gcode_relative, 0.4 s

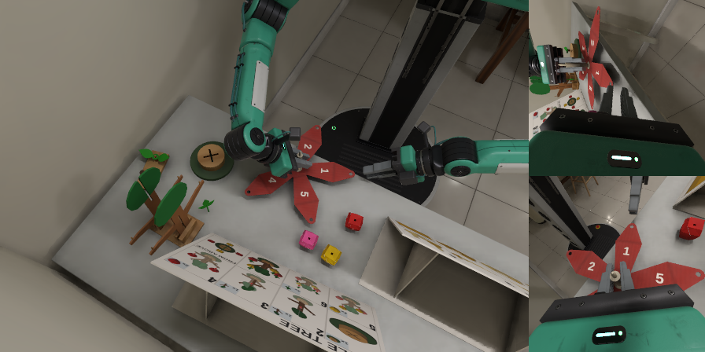R 445 -224 56, -41 61 -68, 82 57 1, 13. L 405 -60 40, 21 -80 -57, -14 55 -82, 15. Base. Camera 918 -153 888, -42 -16 -89, -37 93 1

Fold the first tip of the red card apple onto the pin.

T1 G91 G1 X-0.3 Y1.3 Z0.0 A0.0 B0.0 C0.0 S0.0
T2 G91 G1 X-0.1 Y-0.3 Z1.1
